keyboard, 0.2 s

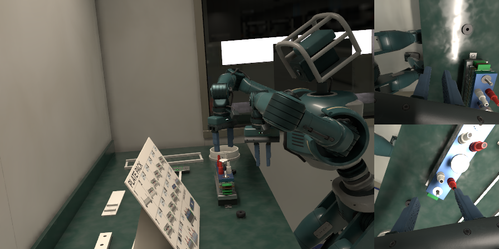R 106 419 1477, 0 100 0, -74 0 -67, 64. L 218 429 1282, 0 100 0, -97 0 25, 22. Base. Camera 1365, -2 21 98, 100 8 0

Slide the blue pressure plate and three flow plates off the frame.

R> a2 r1 s14 e7
